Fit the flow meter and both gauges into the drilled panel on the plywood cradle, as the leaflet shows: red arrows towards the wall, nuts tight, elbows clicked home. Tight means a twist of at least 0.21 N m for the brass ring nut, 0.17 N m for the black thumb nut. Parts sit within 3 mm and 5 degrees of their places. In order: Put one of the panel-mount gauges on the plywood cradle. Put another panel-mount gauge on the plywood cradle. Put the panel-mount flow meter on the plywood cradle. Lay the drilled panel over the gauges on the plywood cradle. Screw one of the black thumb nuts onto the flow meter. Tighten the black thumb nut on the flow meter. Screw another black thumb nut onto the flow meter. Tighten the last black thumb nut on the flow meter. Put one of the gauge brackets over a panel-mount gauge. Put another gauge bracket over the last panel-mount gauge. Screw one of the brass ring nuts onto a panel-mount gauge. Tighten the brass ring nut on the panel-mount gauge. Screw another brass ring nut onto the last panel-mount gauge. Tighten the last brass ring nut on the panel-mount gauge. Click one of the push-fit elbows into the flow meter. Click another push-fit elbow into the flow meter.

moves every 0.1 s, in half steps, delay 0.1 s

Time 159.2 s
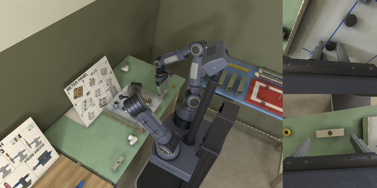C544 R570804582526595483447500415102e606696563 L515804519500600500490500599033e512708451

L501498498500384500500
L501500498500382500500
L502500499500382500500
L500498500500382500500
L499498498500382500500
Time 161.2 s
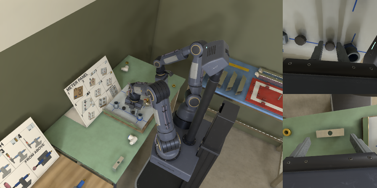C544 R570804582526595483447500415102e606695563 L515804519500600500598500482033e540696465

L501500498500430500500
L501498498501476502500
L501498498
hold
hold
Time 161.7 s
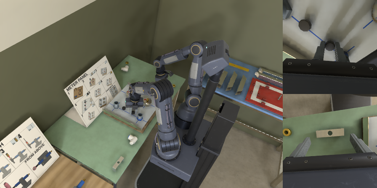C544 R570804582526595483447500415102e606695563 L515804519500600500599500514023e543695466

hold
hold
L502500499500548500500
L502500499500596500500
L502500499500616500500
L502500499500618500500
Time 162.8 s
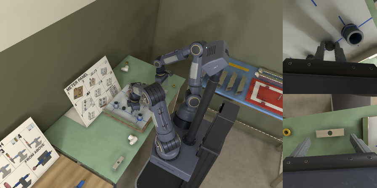C544 R570804582526595483447500415102e606695563 L515805520500600500508500400023e532698460

L503500497498620501500
L503500497498616501500
L503500497498618501500
L503500497498616501500e469514487
L503500497498620501500
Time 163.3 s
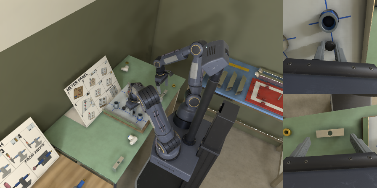C544 R570804582526595483447500415102e607696563 L515805520500600501415500447023e525700456

L503500495498618501500
L503500495498616501500
L501498496498616501500
L501498496498616501500
L501498496499616502500
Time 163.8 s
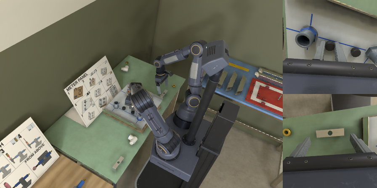C544 R570804582526595483447500415102e607696563 L515805520501600500409500541023e520703454

L501498496501616502500
L501498496500616500500
L501498496500620500500
L501498496501616502500
L499498498501616502500
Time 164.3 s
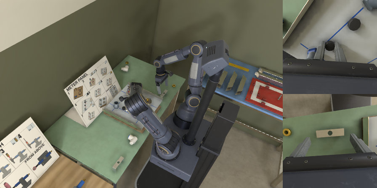C544 R570804582526595483447500415102e607696563 L515805520500600500503500600023e512708451

L499498498500618500500
L499498498500620500500e465530490
L499498498500616500500
L501498498500616500500
L501498498500616500500
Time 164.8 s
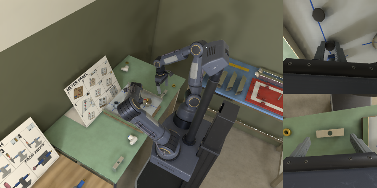C544 R570804582526595483447500415102e607696563 L515805519500600500590500544023e504715448

L501498498500610500500
L502498499500568500500
L502498499500526500500
hold
hold
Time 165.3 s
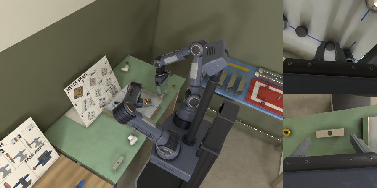C544 R570804582526595483447500415102e607696563 L515805519500600500600500492023e500719448

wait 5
L502498499500500500515
L502498499500500500510
hold
hold
hold
L502498499
L502498499500474500500
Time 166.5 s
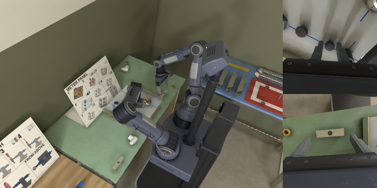C544 R570804582526595483447500415102e607696563 L515805520500600500600500492033e500719448

L502500499500428500500
L501498498501396502500
L501498498501384502500
L502498499502384499500e525478505
L502500499502382499500
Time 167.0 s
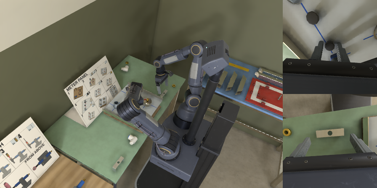C544 R570804582526595483447500415102e607696563 L515804520500600500583500555033e505714449

L501500498500384500500
L501498498500382500500
L502498499500384500500
L500498500500384500500
L499500498500384500500
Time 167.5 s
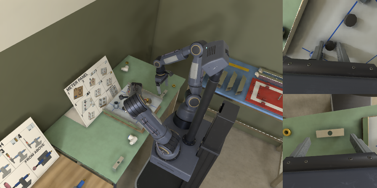C544 R570804582526595483447500415102e607696563 L515805520500600500480500598033e514707452

L501500498500382500500
L503498497500382500500
L502498499500384500500
L500498500500384500500
L499500498500382500500
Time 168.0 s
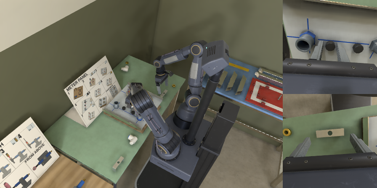C544 R570804582526595483447500415102e607696563 L515805520500600500404500529033e521703455

L501500498500380500500
L501498498500382500500
L502498499502382499500
L502498499502384499500
L501500498500382500500
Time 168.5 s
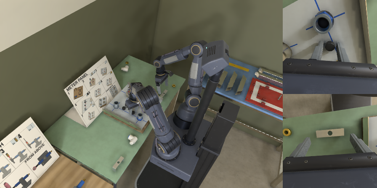C544 R570804582526595483447500415102e607696563 L515805520500600500431500428033e528699458

L501500498500384500500e516492512
L502500499500382500500
L501498498500384500500
L501498498500384500500
L501498498500384500500
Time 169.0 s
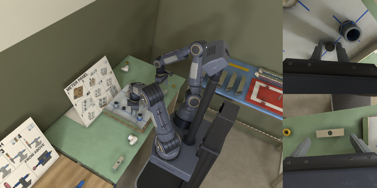C544 R570804582526595483447500415102e606695563 L515805520500600500531500405033e534697461

L500500500500384500500
L500500500502384501500
L501500498501384502500
L501498498500384500500
L501498498500406500467
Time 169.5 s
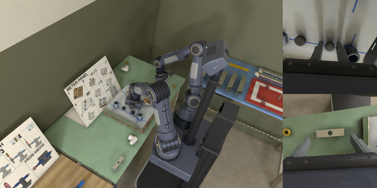C544 R570804582526595483447500415102e606695563 L515805519500600500598500482033e541695466

L501498498500454500500
L501500498
hold
hold
hold
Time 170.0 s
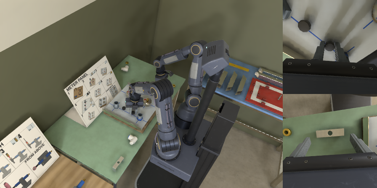C544 R570804582526595483447500415102e606695563 L515805520500600499599500514023e543695467

hold
hold
L502498499500548500500
L502498499500596500500
L502498499502618499500
L502498499502618499500
